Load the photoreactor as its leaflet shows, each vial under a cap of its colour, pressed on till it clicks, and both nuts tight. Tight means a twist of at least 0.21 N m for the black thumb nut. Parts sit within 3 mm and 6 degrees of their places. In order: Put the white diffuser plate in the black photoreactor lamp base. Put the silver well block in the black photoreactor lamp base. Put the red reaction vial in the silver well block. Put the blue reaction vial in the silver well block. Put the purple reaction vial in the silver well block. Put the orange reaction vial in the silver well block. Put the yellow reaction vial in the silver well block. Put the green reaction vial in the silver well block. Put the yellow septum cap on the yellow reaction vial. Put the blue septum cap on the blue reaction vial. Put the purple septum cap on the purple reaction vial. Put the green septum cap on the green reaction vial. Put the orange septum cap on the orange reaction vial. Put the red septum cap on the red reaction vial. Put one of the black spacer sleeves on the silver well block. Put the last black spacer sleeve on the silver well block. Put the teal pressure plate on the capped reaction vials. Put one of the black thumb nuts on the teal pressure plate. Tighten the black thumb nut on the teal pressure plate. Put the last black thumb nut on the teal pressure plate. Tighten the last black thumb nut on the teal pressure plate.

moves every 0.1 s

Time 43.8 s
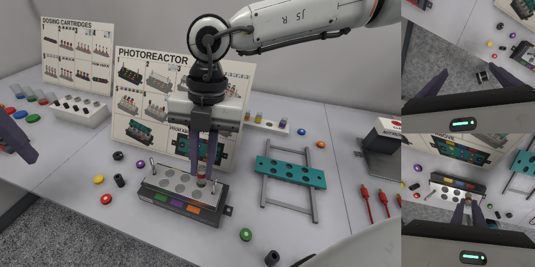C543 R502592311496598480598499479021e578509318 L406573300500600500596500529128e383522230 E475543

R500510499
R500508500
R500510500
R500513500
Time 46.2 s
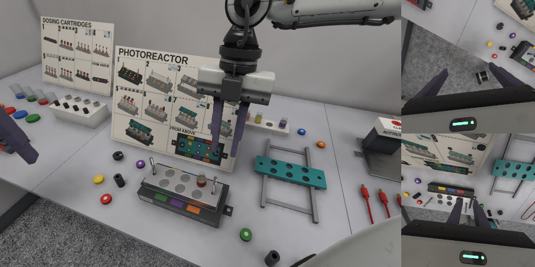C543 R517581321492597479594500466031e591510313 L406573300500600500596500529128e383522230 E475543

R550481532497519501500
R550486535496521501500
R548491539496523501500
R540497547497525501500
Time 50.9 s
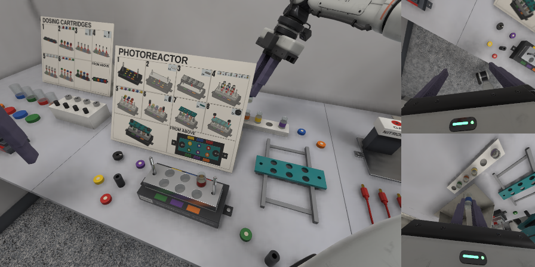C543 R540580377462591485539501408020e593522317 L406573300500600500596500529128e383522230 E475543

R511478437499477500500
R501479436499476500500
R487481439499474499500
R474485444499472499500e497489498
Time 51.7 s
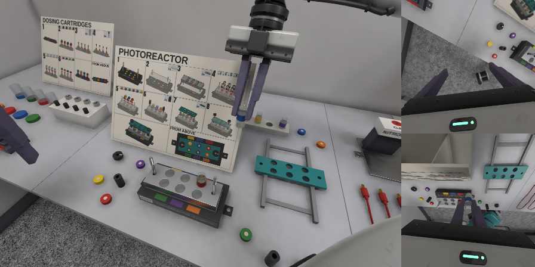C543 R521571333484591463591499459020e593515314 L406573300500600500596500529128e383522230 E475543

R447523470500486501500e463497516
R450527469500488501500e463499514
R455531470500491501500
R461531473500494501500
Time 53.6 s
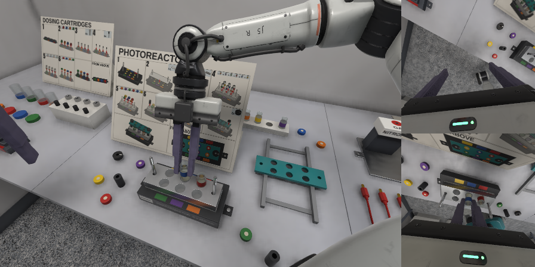C543 R492595314491591460598500479020e569518324 L406573300500600500596500529128e383522230 E475543

R500512500
R500508500
R500504500
hold
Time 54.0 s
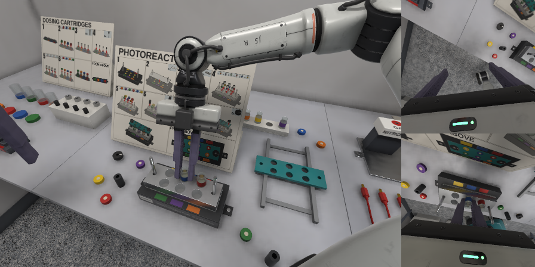C543 R492599313491591460598500479020e569520324 L406573300500600500596500529128e383522230 E475543

hold
R500500500500500500515
R500500500500500500511
hold
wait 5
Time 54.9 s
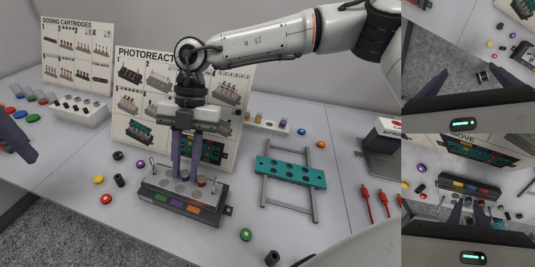C543 R492599313491591460598500479031e569520324 L406573300500600500596500529128e383522230 E475543

R500488500
R502476501
R511469503
R524469506
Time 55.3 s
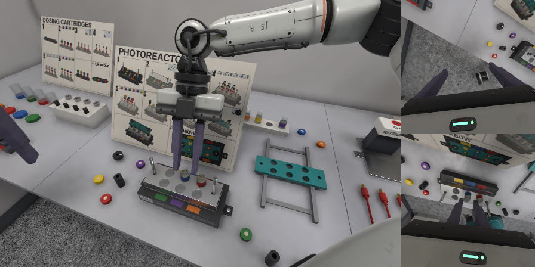C543 R494591314491591460598500479031e572517323 L406573300500600500596500529128e383522230 E475543

R540470513501501500500
R552473519e542494484
R557478525502502499500
R558483530502502498500
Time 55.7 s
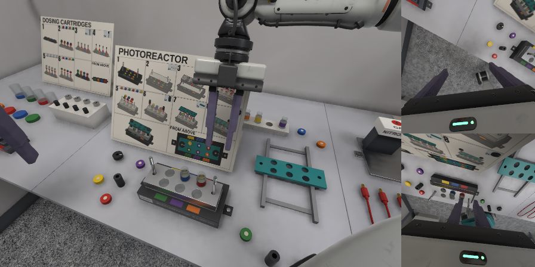C543 R514579322490592463597501476031e589515316 L406573300500600500596500529128e383522230 E475543

R557488535503502498500
R555492539503502498500
R554496542504502498500e516505492
R553499545505503497500e511503494
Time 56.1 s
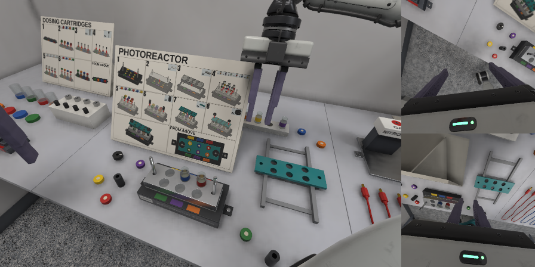C543 R538575339490594467596501473031e601518311 L406573300500600500596500529128e383522230 E475543

R552506546506503497500e508505496
R550514546507503497500
R545525546506503497500
R539535544505502497500
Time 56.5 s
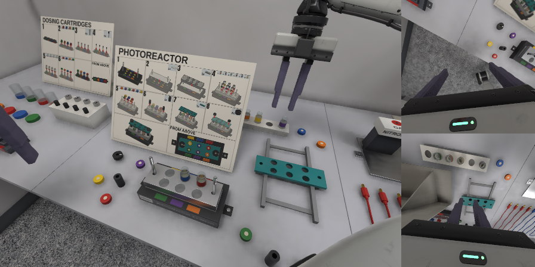C543 R559580359491596475595501468031e603522311 L406573300500600500596500529128e383522230 E475543

R534540541504502497500
R529539537504501498500
R521532526503500498500
R512523515
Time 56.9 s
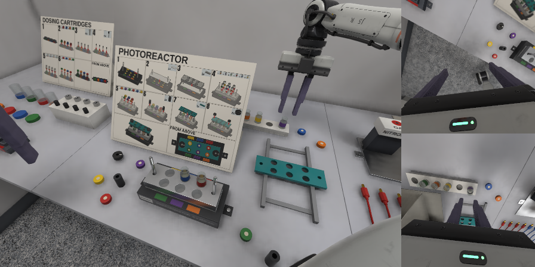C543 R571595373492597479594500467031e598527315 L406573300500600500596500529128e383522230 E475543

R505512508
hold
R500501501
hold
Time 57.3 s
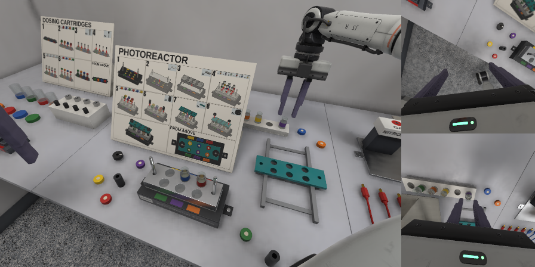C543 R572598375493598480594500467031e597528316 L406573300500600500596500529128e383522230 E475543

hold
hold
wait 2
R500511500
R500522500
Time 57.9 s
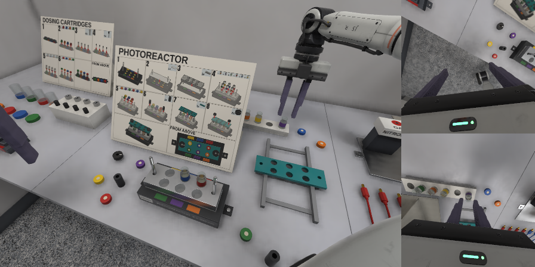C543 R572600375493598480594500467031e598529317 L406573300500600500596500529128e383522231 E475543

R500524500
R500518500
R500509500
hold
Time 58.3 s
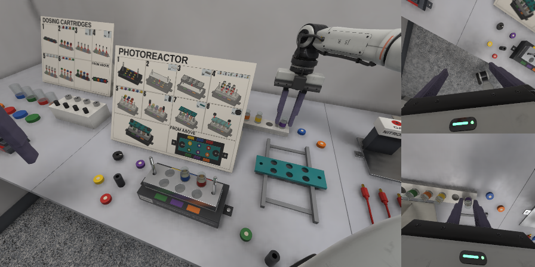C543 R572608375493598480594500467031e597532317 L406573300500600500596500529128e383522230 E475543

hold
R500500500501501500469
hold
R500500500500500500500
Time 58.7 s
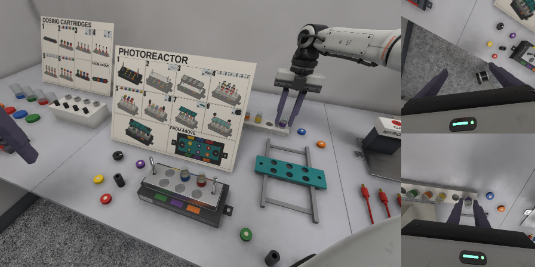C543 R572608375493598481594500466025e598532317 L406573300500600500596500529128e383522230 E475543

Re497497502
hold
hold
hold
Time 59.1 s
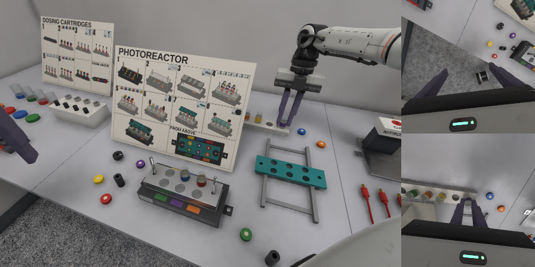C543 R572608375493598481594500466021e598531317 L406573300500600500596500529128e383522230 E475543

R500489500
R499476499
R493465492
R486459482
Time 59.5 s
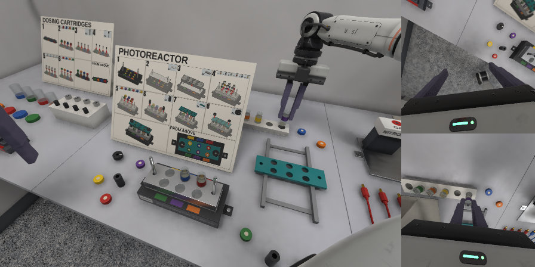C543 R571599374493598481594500466021e599528315 L406573300500600500596500529128e383522230 E475543

R478457472
R471458465
R466462461e509486489
R463467459e505486491
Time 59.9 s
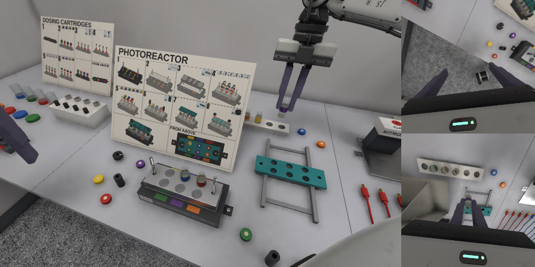C543 R559581360493598482594500466021e605522310 L406573300500600500596500529128e383522230 E475543

R458476457e501489495
R455484457e497491499
R452491457e493490502
R450496457e487488505
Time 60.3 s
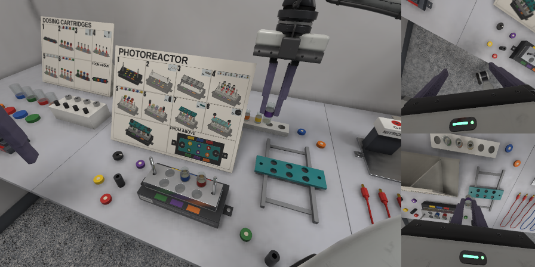C543 R541573341494598482594499466021e604517308 L406573300500600500596500529128e383522230 E475543

R449499458e483487507
R448502459e478486509
R447505460e472485510
R447507461e467485511
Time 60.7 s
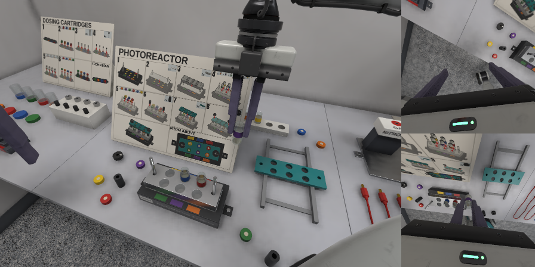C543 R519574323494598481594499466021e594511312 L406573300500600500596500529128e383522230 E475543

R446510463e462486512
R446515467e457489512
R450525475e455496513
R457532484e459503512
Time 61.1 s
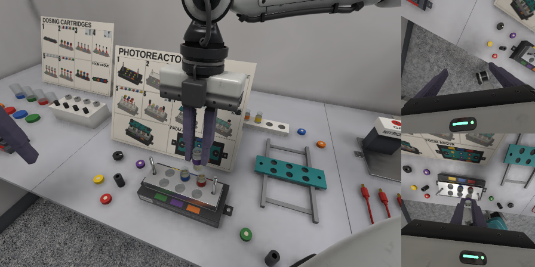C543 R497580309494598481594499467021e576506317 L406573300500600500596500529128e383522231 E475543

R472530493
R487524498
R495514500
hold
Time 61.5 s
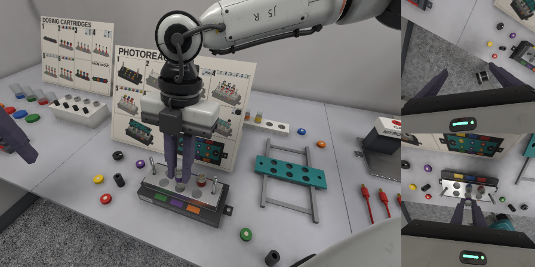C543 R490590307493598480594500466021e568508319 L406573300500600500596500529128e383522230 E475543

hold
hold
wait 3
R499505500
R498509500
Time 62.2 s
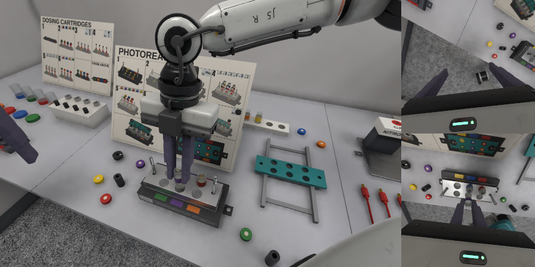C543 R490591307493598481594500466021e567509320 L406573300500600500596500529128e383522230 E475543

R499510500
R500508500
R500510500
R500513500
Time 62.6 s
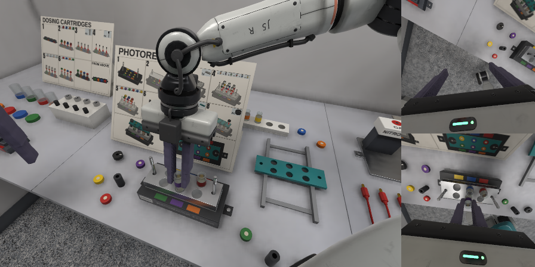C543 R489595307493598480594500466021e567510321 L406573300500600500596500529128e383522230 E475543

R500512500
R500508500
R500504500
hold
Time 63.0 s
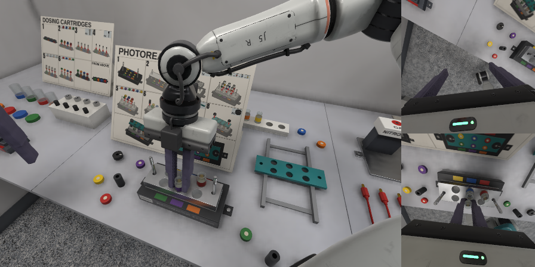C543 R489599307493598480594500466021e566512321 L406573300500600500596500529128e383522230 E475543

hold
R500500500500500500515
R500500500500500500510
hold
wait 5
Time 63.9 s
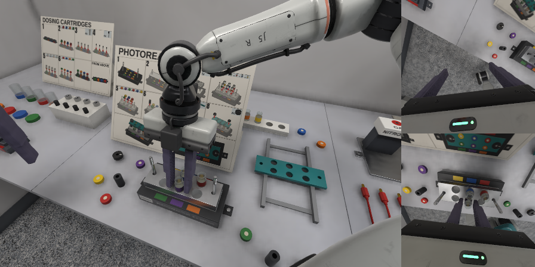C543 R489599307493598481594500466031e566512321 L406573300500600500596500529128e383522230 E475543

hold
hold
R500488500
R502476501
R509469505
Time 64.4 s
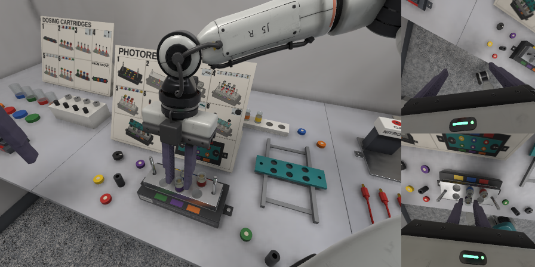C543 R490594307493598481594500466031e567510320 L406573300500600500596500529128e383522230 E475543

R518467511
R532468520
R545470527501500500500e542498487
R553474531502500499500e544501485
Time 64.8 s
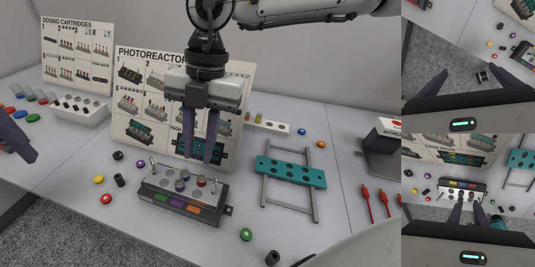C543 R503580316493598481594501466031e582508316 L406573300500600500596500529128e383522230 E475543

R555479533502500498500e541506485
R556486534502500498500e537511486
R556491536503500498500e533513486
R555495539504500497500e527513488
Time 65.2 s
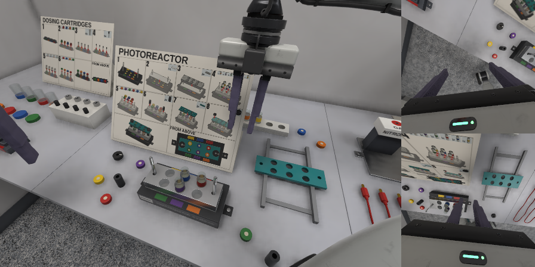C543 R526573331493599485594501466031e599512310 L406573300500600500596500529128e383522230 E475543

R553499543505500497500e520512491
R548502549505500497500
R541505554505500497500
R527510560506499497500
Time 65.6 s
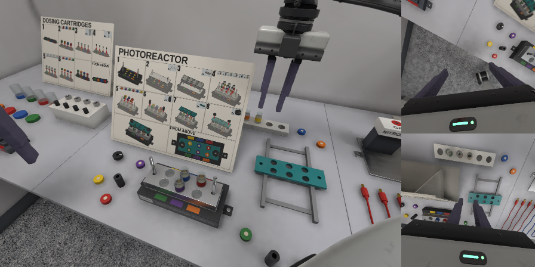C543 R547573351496600491594501466031e605517308 L406573300500600500596500529128e383522230 E475543

R513516564506499497500
R497523563505500497500
R487530558505500497500e456503526
R484539546e461510522
